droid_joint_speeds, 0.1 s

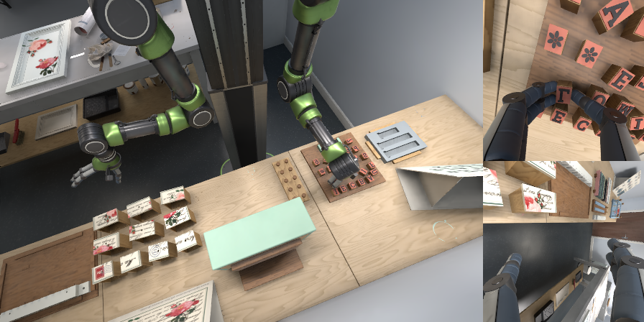R joints 70 -15 125 0 -100 0, 218 -595 1082, 26 -72 -65, 22 -61 76, 126, tips 0 -75 146, 12 74 147, -12 74 147. L joints 17 -14 97 -37 -90 -77, 318 356 888, 2 -3 -100, -46 89 -4, 18, tips 0 18 145, 12 -17 146, -12 -17 146. Torso joints 828. Base. Camera 611 -22 1799, -46 -2 -89, 15 98 -10

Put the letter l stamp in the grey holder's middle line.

[0.00, 0.00, 0.00, 0.00, 0.00, 0.00, 0.00, 0.000, 0.000, 0.000, 0.000, 0.000, 0.000, 0.000, 0.000, 0.000, -0.01, -0.07, 0.32, -0.01, -0.21, -0.15, 0.97, 0.000, 0.000, 0.000, 0.000, 0.000, 0.000, 0.000, 0.000, 0.000, 0.000, 0.000, 0.000, 0.00]
